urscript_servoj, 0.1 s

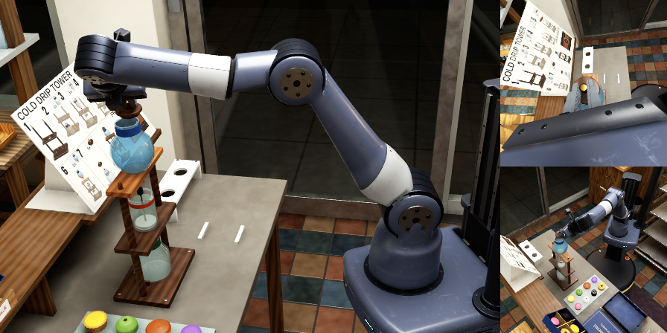R joints 14 41 35 -47 100 80, 551 -300 481, -18 -69 -71, -97 25 0, 15. Torso joints 499. Base. Camera 583 888 1031, -19 -82 -53, -96 27 -7
servoj([0.2467, 0.7175, 0.6187, -0.8122, 1.7378, 1.3994])
rq_move(221)
set_torso([0.499])
set_base([0.000, 0.000, 0.0000])

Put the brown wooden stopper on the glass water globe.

servoj([0.2469, 0.7383, 0.6100, -0.8131, 1.7230, 1.4094])
rq_move(255)
